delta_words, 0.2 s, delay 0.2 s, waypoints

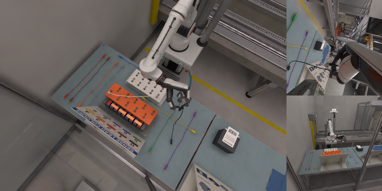R 254 828 229, 25 42 -87, 96 -2 26, 0, tips 24 51 155, 26 78 157, 9 63 90, -14 61 80, -31 59 73. Base. Camera 1113, 5 94 35, 100 -5 0

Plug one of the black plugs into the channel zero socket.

R left 12 down 38 away 58 tipaway 1t501506498i501494497m500500500r500500500l501500500 B500500500
